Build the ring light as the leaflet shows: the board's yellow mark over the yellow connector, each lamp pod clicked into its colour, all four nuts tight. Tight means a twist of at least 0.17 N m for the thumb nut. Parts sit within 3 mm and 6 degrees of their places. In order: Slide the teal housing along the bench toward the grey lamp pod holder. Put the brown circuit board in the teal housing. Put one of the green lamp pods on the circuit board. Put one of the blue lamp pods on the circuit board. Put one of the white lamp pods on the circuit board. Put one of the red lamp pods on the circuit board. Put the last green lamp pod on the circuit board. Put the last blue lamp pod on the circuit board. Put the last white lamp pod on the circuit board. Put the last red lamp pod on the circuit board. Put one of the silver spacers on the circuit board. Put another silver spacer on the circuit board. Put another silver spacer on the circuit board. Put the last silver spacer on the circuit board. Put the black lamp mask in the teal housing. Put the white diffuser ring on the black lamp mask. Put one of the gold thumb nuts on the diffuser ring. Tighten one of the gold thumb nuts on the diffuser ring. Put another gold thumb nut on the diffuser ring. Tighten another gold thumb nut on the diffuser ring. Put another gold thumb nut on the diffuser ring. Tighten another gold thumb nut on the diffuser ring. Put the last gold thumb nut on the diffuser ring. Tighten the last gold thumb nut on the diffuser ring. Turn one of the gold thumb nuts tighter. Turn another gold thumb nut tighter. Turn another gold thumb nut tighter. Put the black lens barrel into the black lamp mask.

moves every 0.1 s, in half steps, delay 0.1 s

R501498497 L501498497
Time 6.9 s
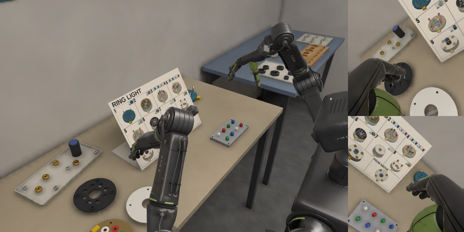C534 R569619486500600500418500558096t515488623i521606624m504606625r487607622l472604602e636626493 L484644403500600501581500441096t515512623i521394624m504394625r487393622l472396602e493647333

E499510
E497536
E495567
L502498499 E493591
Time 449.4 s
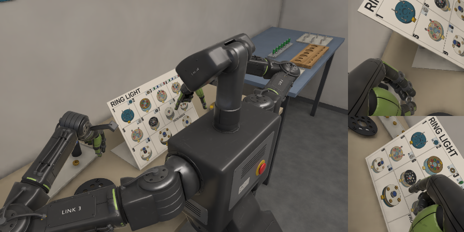C534 R516644480499600499400499496072t515488623i515605624m507544575r490540566l479539560e614617495 L435657429501600501502501400007t515464624i524444625m507442625r490458557l478458552e417627334

B494465488
B493459486
B493453484
L504498499 B492448482
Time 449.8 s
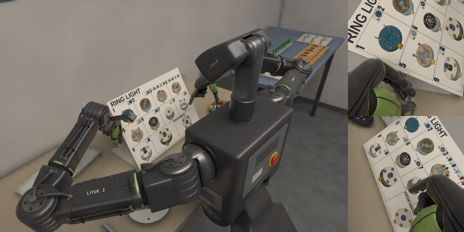C534 R533644491499600499400499500072t515488623i515605624m507544575r490540566l479539560e630617502 L449656443501600501499501400007t515464624i524444625m507442625r490458557l478458552e427627348

B491444481
B491441480
B490439479
Lt501494499 B489437479
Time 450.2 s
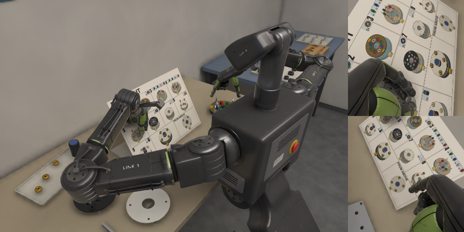C534 R559644506499600499400499506072t515488623i515605624m507544575r490540566l479539560e657617511 L473657463501600501493501400007t515464624i524444625m507442625r490458557l478458552e445627369

B489436478
B490436478
B490437479
B490440480
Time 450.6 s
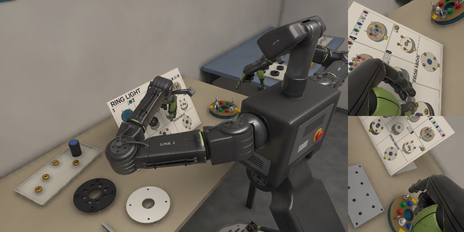C534 R590644522499600499401499512072t515488623i515605624m507544575r490540566l479539560e688617520 L501656484501600501486501401007t516465625i524444625m507442625r490458557l478458552e467627393

B491443480
B492446482
B492451484
B493456485
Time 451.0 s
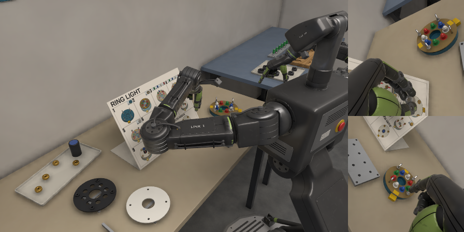C534 R619644534498600499402499518072t515488623i515605624m507544575r490540566l479539560e716617527 L528656502501600501480501402007t516465625i524444625m507442625r490458557l478458552e488627413

B494462486
B495469489
B496476492
B498483494
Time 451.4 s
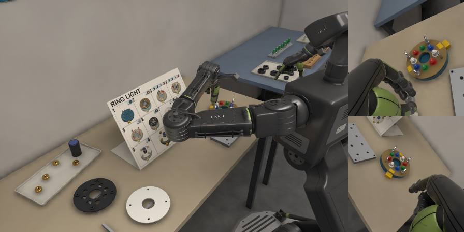C534 R639645542498600499403499522072t515488623i515605624m507544575r490540566l479539560e736617530 L547656513501600500476501403007t516465625i524444625m507442625r490458557l478458552e503627425

B499490497
hold
hold
hold
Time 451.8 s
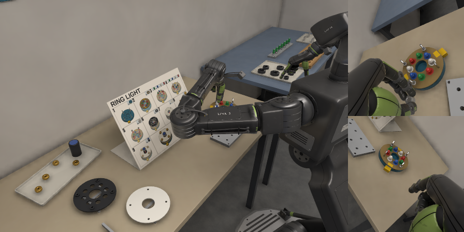C534 R645644544498600499403499523072t515488623i515605624m507544575r490540566l479539560e741617531 L552656516501600501475501403007t516465625i524444625m507442625r490458557l478458552e508627429

hold
hold
hold
Lt499493498m499503499
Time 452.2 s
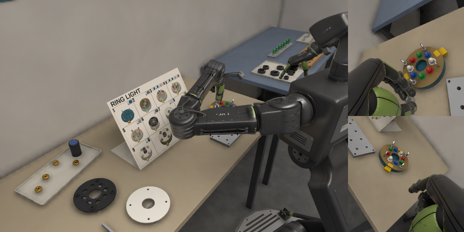C534 R644644543499600499403499523072t515488623i515605624m507544575r490540566l479539560e741617531 L552657516501600501475501403007t516465625i524444625m507442625r490458557l478458552e508627429

hold
hold
hold
hold
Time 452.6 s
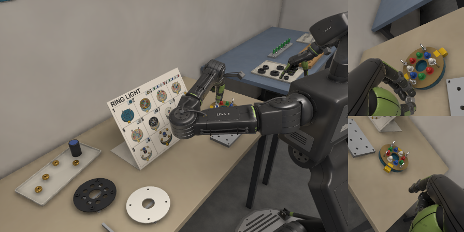C534 R644644543499600499403499523072t515488623i515605624m507544575r490540566l479539560e741617531 L552656516501600501475501403007t514464625i524444625m506442625r490458557l478458552e508627429

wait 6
L508500503t501494498
L515504509
L528508520500502500500
L538514530
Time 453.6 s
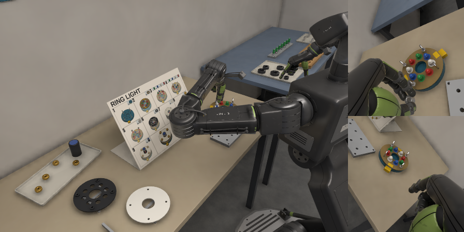C534 R644644543499600499403499523072t515488623i515605624m507544575r490540566l479539560e741617531 L554657517501600501475501403006t515464624i524444625m506442625r490458557l478458552e508628431

L550518540500504500500
L556520546
L558522547502504501500
L553522544502504501500
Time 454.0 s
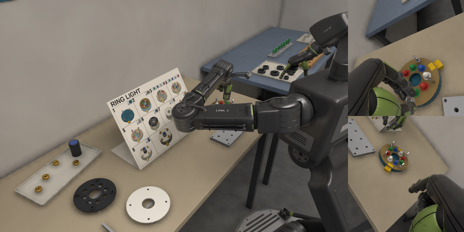C534 R644644543499600499403499523072t515488623i515605624m507544575r490540566l479539560e741617531 L564661526501600500473500404006t515464624i524444625m506442625r490458557l478458552e511631444

L541524532
L528524520500502500500
L515528509
L507530504
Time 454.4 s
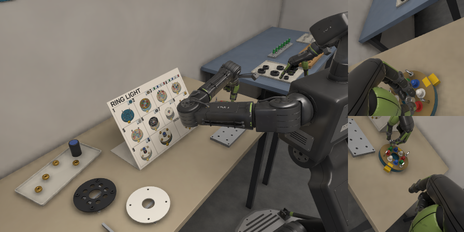C534 R645644544499600499403499523072t515488623i515605624m507544575r490540566l479539560e741617531 L573667534500600500471500404006t515464624i524444625m506442625r490458557l478458552e515634455

L502528501
L500520500
L501510498
hold
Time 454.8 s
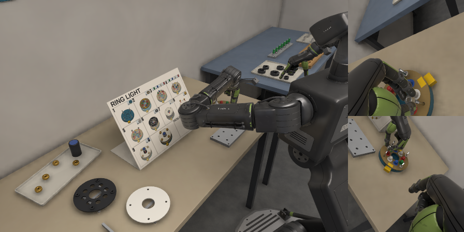C534 R644644543499600499403499523072t515488623i515605624m507544575r490540566l479539560e741617531 L574673535500600500470500405006t515464624i524444625m506442625r490458557l478458552e516638455

hold
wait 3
L498498499
L498498499503500499500
hold
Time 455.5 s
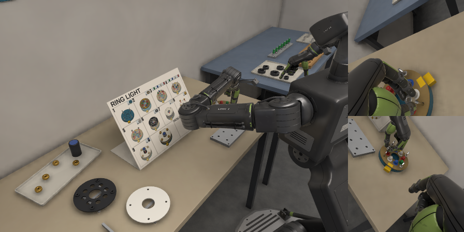C534 R644644544499600499403499523072t515488623i515605624m507544575r490540566l479539560e741617531 L574673535501600500470501405006t515464624i524444625m506442625r490458557l478458552e516638455

L499500497504500498500
L499502497504500498500e495498492
hold
L498500499501500498500
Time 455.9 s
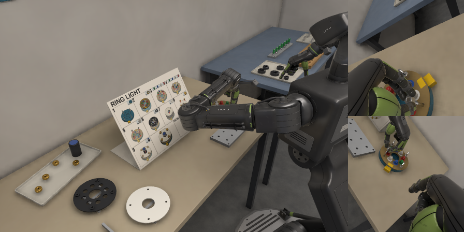C534 R644645543499600499403499523072t515488623i515605624m507544575r490540566l479539560e741617531 L574674535502600503470503405006t515464624i524444625m506442625r490458557l478458552e516638454

L499502497
L499504497
L499504497
L499504497
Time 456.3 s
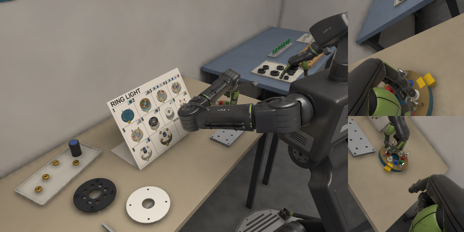C534 R644644544499600499403499523072t515488623i515605624m507544575r490540566l479539560e741617531 L574675535502600503470504405006t515464624i524444625m506442625r490458557l478458552e516638454

L499504497
L499506497
L499508497
L499510497
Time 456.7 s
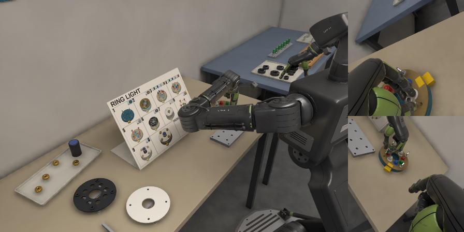C534 R644644544499600499403499523072t515488623i515605624m507544575r490540566l479539560e741617531 L574676535502600503470504405006t515464624i524444625m506442625r490458557l478458552e516639453

L499510497
L499508497
L499506497i499504499
L499504497
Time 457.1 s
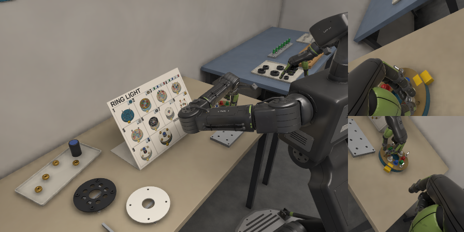C534 R644644544499600499403499523072t515488623i515605624m507544575r490540566l479539560e741617531 L574679535502600503470504405006t515464624i524444625m506442625r490458557l478458552e516640453

L499502497
hold
hold
hold
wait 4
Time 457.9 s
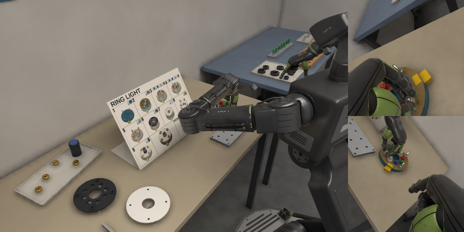C534 R644644544499600499403499523072t515488623i515605624m507544575r490540566l479539560e741617531 L574680535502600503470504405006t515464624i524445626m506442625r490458557l478458552e516641453

hold
Lt501496499i499503499m500502499
Lt500499500i500501500m500501500
Lt500502500i500498500m500498500
Lt500503500i500496500m500496500
Lt500506500i500491500m500493500r500500501l500500501
